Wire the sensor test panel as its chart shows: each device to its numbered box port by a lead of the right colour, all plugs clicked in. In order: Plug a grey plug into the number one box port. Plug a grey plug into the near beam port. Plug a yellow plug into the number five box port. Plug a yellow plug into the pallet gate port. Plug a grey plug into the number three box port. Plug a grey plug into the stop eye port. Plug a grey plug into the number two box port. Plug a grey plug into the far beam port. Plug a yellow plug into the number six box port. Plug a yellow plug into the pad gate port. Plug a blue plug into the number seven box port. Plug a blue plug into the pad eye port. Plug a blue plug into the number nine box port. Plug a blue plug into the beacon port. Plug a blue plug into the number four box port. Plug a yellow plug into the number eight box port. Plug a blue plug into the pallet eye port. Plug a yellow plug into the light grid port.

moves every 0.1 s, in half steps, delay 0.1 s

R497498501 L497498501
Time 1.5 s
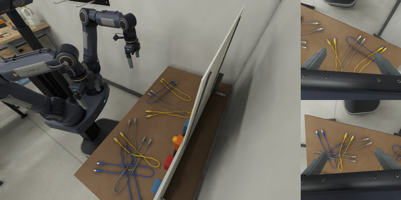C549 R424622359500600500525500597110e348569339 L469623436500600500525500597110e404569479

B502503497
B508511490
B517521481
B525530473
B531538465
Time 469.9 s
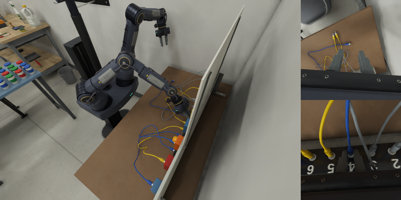C549 R555694376554577465553500585012e461604413 L522646527514596475588500547034e473569479

hold
hold
hold
hold
hold
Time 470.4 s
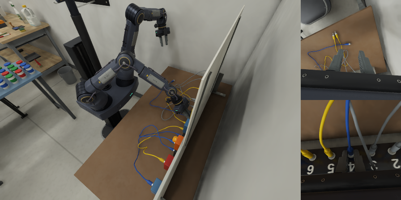C549 R555694376554577465553500585012e461604413 L522646527514596475588500547034e473569479

hold
R495498502
hold
hold
hold
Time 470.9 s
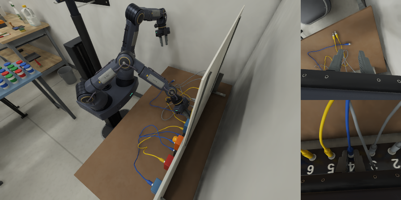C549 R555695376554577465553500585012e461604413 L522646527514596475588500547034e473569479

hold
hold
hold
hold
hold
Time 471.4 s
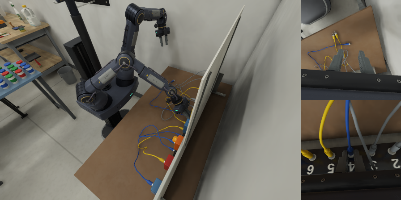C549 R555695376554576465553500585012e461604413 L522646527514596475588500547034e473569479

hold
R495498502502500501513
hold
hold
hold
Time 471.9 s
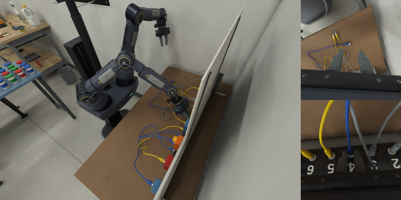C549 R555695376554577466553500585024e461604412 L522646527514596474588500547034e473569479

hold
R496498498
R496498498 L496500498500500500482
R487488505 L496504494498508499500
R476474512 L496508490498516499500
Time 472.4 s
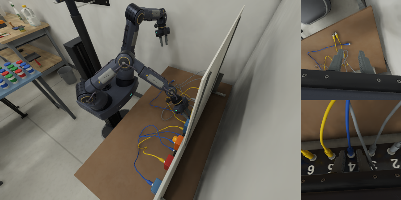C549 R554694376554577466553500585025e460603413 L522647527513596474589500545034e473569479

R463450521 L495510487498522499500e501500509
R453432526 L494512484496526498500e509504504
R449416529 L492516482496532498500e511506505
R451410525 L493518480496536498500e517508501
R443414511499496502500 L492518477494536498500e513504505
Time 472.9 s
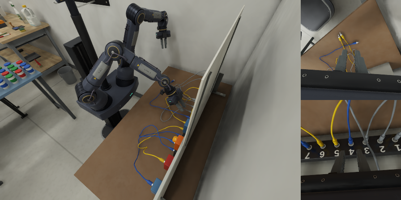C549 R541673384555577466553500585025e446588417 L521652522505594467599500516016e475570481

R432424496501492503500 L492518477494536498500e513504505
R421448472503486503500 L491518479496536498500e520508499
R416472452502482505500 L493520480496536500500e519508501
R414486441503480508500 L494518478496536500500e523512497
R412490440503478508500 L491518479496536500500e524512490
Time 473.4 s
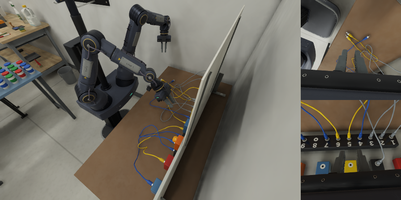C549 R521663375555580475541500591025e425571401 L520657517494593463599500484016e480572481

R415490439501478507500 L491518479496536500500e517508496
R412488440501480507500 L491520481496538500500
R410488439503480508500 L492520482496538500500
R412490440503480508500 L492518482497536503500e527516481
R413490438501480507500 L492518482497536503500e530520474
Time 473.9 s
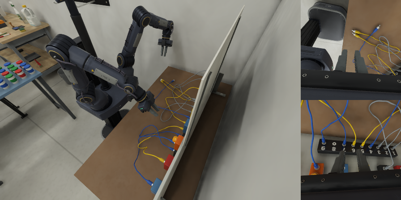C549 R498660358554583488522500598025e402567376 L518663511479591464587500451016e485575479

R413490438501478507500 L492520482497536503500e520514482
R410490439501478509500 L492518484495536502500e523516477
R412488440501478509500 L492518484497536503500e526520469
R412490440501478507500 L494520484497536503500e521518470
R414490441500478506500 L494520484497536503500e521522465
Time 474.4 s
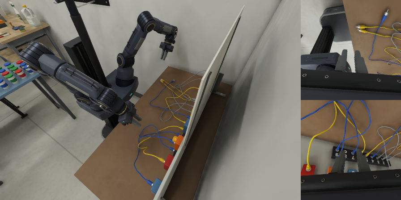C549 R472657340549587501499499600025e383568371 L517669506464589471562500422016e491580472

R413490438499478508500 L492520484497538503500e518520466
R411490437499478508500 L494520484498538504500e515520463
R412490440499480508500 L495520485498536504500e517524459
R412490440499480508500 L494520484498536504500e517528455
R411490437497478507500 L493520486498536504500e517534444
